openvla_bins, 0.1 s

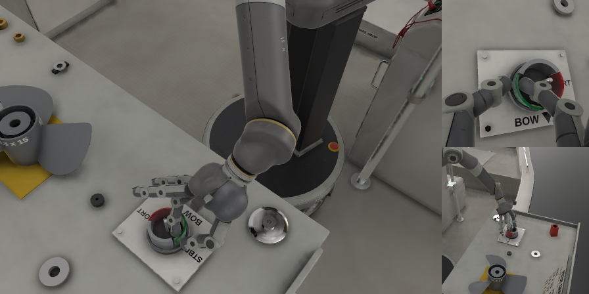R -74 171 799, -57 69 44, -66 -71 26, 8, tips 0 -17 176, 30 119 162, 0 15 178, -30 122 159. Camera 816, 1 -58 -82

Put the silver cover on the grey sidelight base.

130 124 124 128 128 128 14 128 128 128 128 129 127 128 128 128 128 128 128
